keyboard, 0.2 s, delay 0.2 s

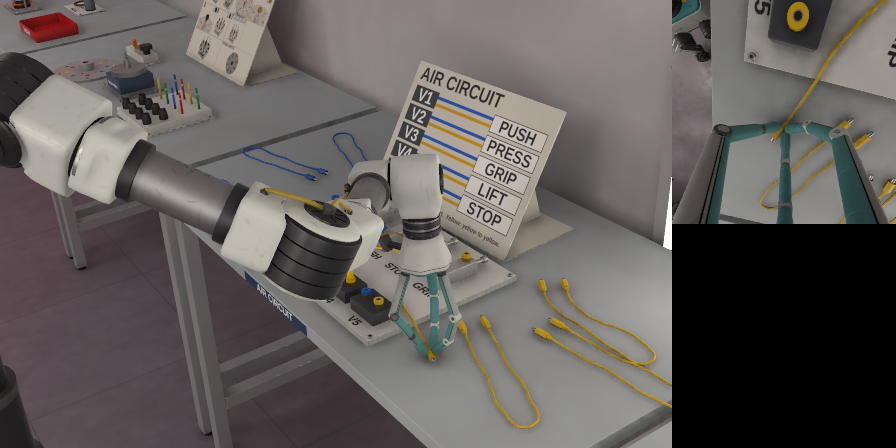R 93 894 1195, 4 99 -14, 96 0 27, 4, tips 0 -12 198, 5 5 197, -4 5 197. Base. Camera 902, -3 48 88, 100 7 0

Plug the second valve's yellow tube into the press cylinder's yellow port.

> a4 r25 w5 i5 q3 j4 z9 thumb 0 2 0 index 1 -1 1 middle -1 0 1
